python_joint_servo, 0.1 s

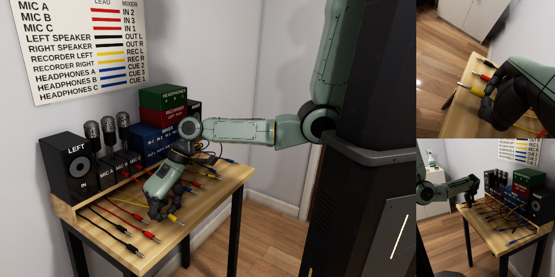R joints -65 -3 91 29 -68 -59, 161 407 28, 1 -5 -100, -46 89 -5, 0, tips 22 46 128, 25 66 130, 8 54 76, -14 52 67. Torso joints 789. Base. Camera -464 469 539, 88 -25 -39, -27 -96 2
arm.servo_j([-1.126, -0.058, 1.586, 0.507, -1.193, -1.026])
arm.gripper.move(0.000)
arm.move_thumb(0.022, 0.046, 0.128)
arm.move_index(0.025, 0.066, 0.130)
arm.move_middle(0.008, 0.054, 0.076)
arm.move_ring(-0.014, 0.052, 0.067)
torso.move(0.789)
base.move(0.000, 0.000, 0.000)

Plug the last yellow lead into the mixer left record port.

arm.servo_j([-1.167, -0.110, 1.686, 0.365, -1.143, -0.708])
arm.move_thumb(0.023, 0.055, 0.124)
arm.move_index(0.027, 0.058, 0.126)
arm.move_middle(0.008, 0.054, 0.075)
